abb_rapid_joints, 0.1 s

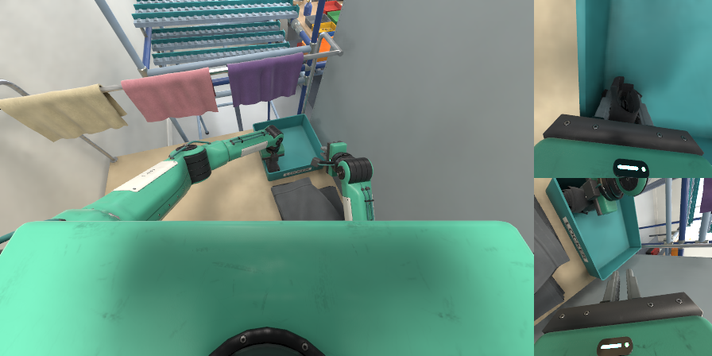R joints -7 7 -4 128 7 -69 -90, 535 -224 264, 78 12 -62, 61 9 79, 13. L joints 54 -1 -85 44 60 -69 -116, 633 -24 32, 0 0 -100, 25 -97 0, 36. Torso joints 858. Base. Head 0 62. Camera 119 -1 830, 47 0 -88, 0 -100 0
T_ROB_R: MoveAbsJ [-6.5,6.8,-4.2,128.0,7.4,-68.7,-89.9], vmax, fine, tool0;
T_ROB_R: g_MoveTo 12.9;
T_ROB_L: MoveAbsJ [54.3,-0.9,-85.5,44.4,60.2,-68.7,-115.6], vmax, fine, tool0;
T_ROB_L: g_MoveTo 35.8;
Set_torso [858.3];
Set_base [0.0,0.0,0.0];
Set_head [0.0,62.0];

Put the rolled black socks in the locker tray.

T_ROB_L: MoveAbsJ [54.4,-1.4,-85.4,43.8,60.2,-68.7,-115.8], vmax, fine, tool0;
Set_base [0.1,0.0,0.0];
Set_head [-0.1,62.0];
